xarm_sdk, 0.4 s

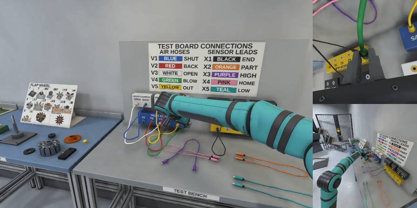R 739 444 154, 59 -41 -70, 56 83 -1, 14. Base. Camera -131 469 563, 94 14 -33, 14 -99 -1
arm.set_servo_cartesian([738.9, 444.4, 154.0, -179.2, 45.8, 146.7])
arm.set_gripper_position(106)
base.move(0.0, 0.0, 0.0)

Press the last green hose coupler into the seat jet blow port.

arm.set_servo_cartesian([784.8, 476.2, 180.1, -180.5, 47.0, 162.8])
arm.set_gripper_position(0)
